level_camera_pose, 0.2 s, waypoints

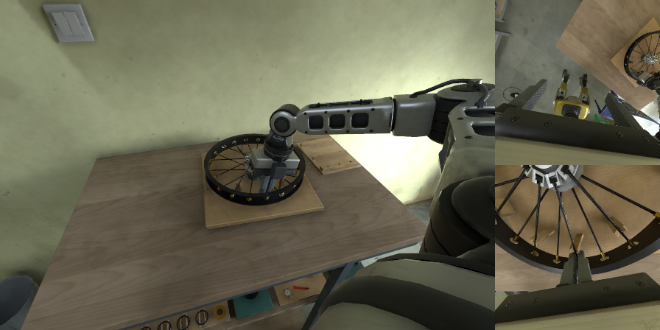R 47 428 414, -18 98 -9, 96 19 22, 4. L -265 -4 163, 0 100 0, 77 0 63, 110. Base. Head -39 39. Camera 506, 0 63 78, 100 0 0
R512607353482598491596519522004 L434499291500600500577500563110 B500500500 E500500

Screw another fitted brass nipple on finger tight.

R512607353452586483583551524000 L433499291 E501500
